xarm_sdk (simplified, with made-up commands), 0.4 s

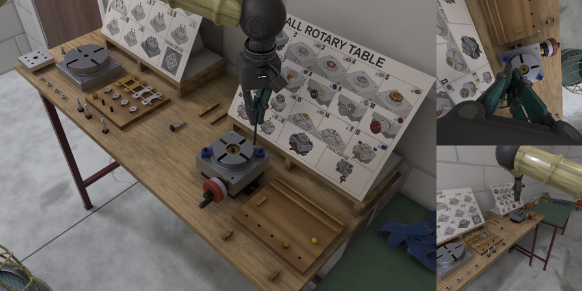R 752 -566 1063, 0 0 -100, -80 61 0, 4. Base. Camera 181 -946 1650, 53 45 -71, 65 -76 0
arm.set_servo_cartesian([751.6, -565.8, 1062.6, -179.8, 0.0, -127.3])
arm.set_gripper_position(30)
base.move(0.0, 0.0, 0.0)

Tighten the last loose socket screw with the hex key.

arm.set_servo_cartesian([733.3, -553.4, 1062.5, -180.3, 0.2, -96.9])
arm.set_gripper_position(0)
